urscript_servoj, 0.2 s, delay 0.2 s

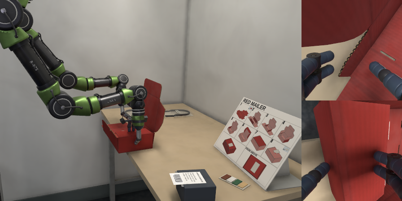R joints -9 20 79 -10 -100 -85, 585 -92 75, -1 51 -86, -4 86 51, 65, tips 0 -42 146, 12 41 147, -12 40 147. L joints 11 29 62 36 -108 15, 666 212 79, 43 -34 -84, -82 -54 -20, 52, tips 0 35 145, 12 -34 147, -12 -34 147. Torso joints 684. Base. Camera 234 -1253 553, 34 91 -24, 94 -35 2
servoj([-0.1506, 0.3513, 1.3802, -0.1692, -1.7368, -1.4870]) # right
rq_move(123) # right
set_thumb([0.000, -0.042, 0.146]) # right
set_index([0.012, 0.041, 0.147]) # right
set_middle([-0.012, 0.040, 0.147]) # right
servoj([0.1893, 0.5001, 1.0817, 0.6300, -1.8868, 0.2536]) # left
rq_move(149) # left
set_thumb([0.000, 0.035, 0.145]) # left
set_index([0.012, -0.034, 0.147]) # left
set_middle([-0.012, -0.034, 0.147]) # left
set_torso([0.684])
set_base([0.000, 0.000, 0.0000])

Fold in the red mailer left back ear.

servoj([-0.1572, 0.3528, 1.3661, -0.1864, -1.7313, -1.4790]) # right
rq_move(153) # right
set_thumb([0.000, -0.041, 0.146]) # right
set_index([0.012, 0.032, 0.146]) # right
set_middle([-0.012, 0.036, 0.147]) # right
servoj([0.1672, 0.5306, 0.9357, 0.6017, -1.7804, 0.1749]) # left
set_base([0.000, 0.000, -0.0001])
